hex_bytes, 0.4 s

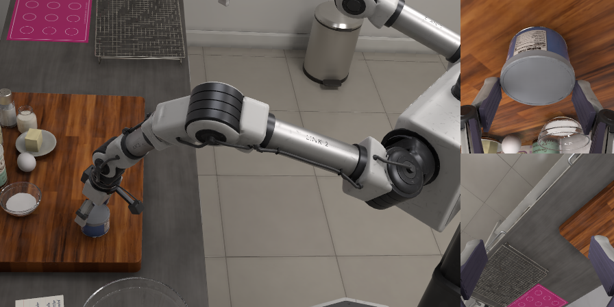R 111 873 1475, 0 100 0, -64 0 -77, 96. L -191 1221 1063, -25 96 15, -51 0 -86, 70. Camera 1317, 7 69 72, 99 -11 0

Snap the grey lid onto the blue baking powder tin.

80A7FA80380080080000081C7FD83F8008008005E2
